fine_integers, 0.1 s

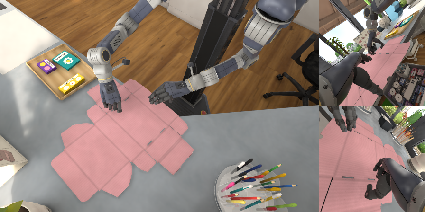R 538 -101 774, 0 0 -100, 42 91 0, 29, tips 16 17 107, 16 77 108, 6 44 74, -10 40 66, -21 39 60. L 383 37 808, 43 -22 -88, -72 49 -48, 96, tips 15 12 123, 21 -105 125, 4 -106 125, -13 -107 121, -28 -105 102. Base. Camera 807 282 1554, -45 -26 -86, -65 75 11
53791,-10148,77438,6728,30685,-4,2883,1627,1673,10662,1609,7734,10775,591,4378,7448,-972,4010,6645,-2088,3883,5996,38279,3713,80760,-13250,24644,-5938,9600,1488,1225,12299,2104,-10459,12461,412,-10635,12542,-1254,-10689,12125,-2807,-10475,10198,0,0,0

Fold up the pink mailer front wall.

53827,-9215,76880,5262,31001,6,2854,1616,1683,10613,1618,7689,10728,592,4379,7458,-975,4010,6641,-2060,3885,6012,38146,3157,79845,-14320,23471,-6645,9600,1473,1200,12312,2106,-10616,12436,411,-10613,12528,-1258,-10686,12129,-2806,-10471,10203,-9,7,0
